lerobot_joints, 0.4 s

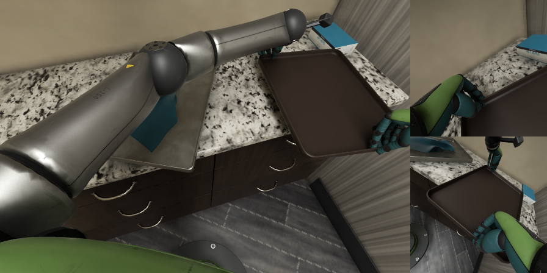R joints 65 74 -68 106 96 -62 -5, 481 -316 73, -23 7 -97, 79 59 -14, 0, tips 14 40 125, 21 53 126, 4 52 124, -13 48 121, -28 50 109. L joints 80 -3 -83 42 35 -66 84, 779 -26 69, 21 -11 -97, -89 -43 -14, 0, tips 15 -40 124, 22 -53 126, 5 -53 124, -13 -53 121, -27 -54 109. Camera 117 20 518, 52 15 -84, 28 -96 0
{"right_j1.pos": 65.2, "right_j2.pos": 74.0, "right_j3.pos": -68.3, "right_j4.pos": 106.1, "right_j5.pos": 96.1, "right_j6.pos": -61.8, "right_j7.pos": -4.7, "right_grip.pos": 0, "right_thumb_x.pos": 14.4, "right_thumb_y.pos": 39.5, "right_thumb_z.pos": 124.7, "right_index_x.pos": 20.7, "right_index_y.pos": 53.5, "right_index_z.pos": 126.1, "right_middle_x.pos": 4.0, "right_middle_y.pos": 51.7, "right_middle_z.pos": 124.0, "right_ring_x.pos": -12.9, "right_ring_y.pos": 47.8, "right_ring_z.pos": 121.3, "right_little_x.pos": -27.7, "right_little_y.pos": 50.1, "right_little_z.pos": 109.3, "left_j1.pos": 79.7, "left_j2.pos": -3.3, "left_j3.pos": -82.9, "left_j4.pos": 42.3, "left_j5.pos": 34.9, "left_j6.pos": -66.1, "left_j7.pos": 84.2, "left_grip.pos": 0, "left_thumb_x.pos": 15.4, "left_thumb_y.pos": -40.1, "left_thumb_z.pos": 123.9, "left_index_x.pos": 21.9, "left_index_y.pos": -52.6, "left_index_z.pos": 126.1, "left_middle_x.pos": 5.0, "left_middle_y.pos": -53.3, "left_middle_z.pos": 124.4, "left_ring_x.pos": -12.7, "left_ring_y.pos": -53.3, "left_ring_z.pos": 121.5, "left_little_x.pos": -27.5, "left_little_y.pos": -54.1, "left_little_z.pos": 109.5}

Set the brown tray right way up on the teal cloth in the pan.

{"right_j1.pos": 68.9, "right_j2.pos": 72.2, "right_j3.pos": -70.2, "right_j4.pos": 113.3, "right_j5.pos": 91.7, "right_j6.pos": -62.5, "right_j7.pos": 6.7, "right_grip.pos": 0, "right_thumb_x.pos": 14.3, "right_thumb_y.pos": 78.3, "right_thumb_z.pos": 103.4, "right_index_x.pos": 19.0, "right_index_y.pos": 28.4, "right_index_z.pos": 113.3, "right_middle_x.pos": 4.7, "right_middle_y.pos": 47.0, "right_middle_z.pos": 121.8, "right_ring_x.pos": -10.9, "right_ring_y.pos": 39.8, "right_ring_z.pos": 117.3, "right_little_x.pos": -27.8, "right_little_y.pos": 49.7, "right_little_z.pos": 109.3, "left_j1.pos": 80.1, "left_j2.pos": 5.2, "left_j3.pos": -81.7, "left_j4.pos": 53.9, "left_j5.pos": 35.4, "left_j6.pos": -69.0, "left_j7.pos": 84.1, "left_grip.pos": 0, "left_thumb_x.pos": 21.4, "left_thumb_y.pos": -77.1, "left_thumb_z.pos": 101.9, "left_index_x.pos": 18.4, "left_index_y.pos": -29.9, "left_index_z.pos": 114.8, "left_middle_x.pos": 5.0, "left_middle_y.pos": -44.8, "left_middle_z.pos": 119.8, "left_ring_x.pos": -12.0, "left_ring_y.pos": -48.3, "left_ring_z.pos": 119.3, "left_little_x.pos": -26.4, "left_little_y.pos": -51.7, "left_little_z.pos": 108.9}
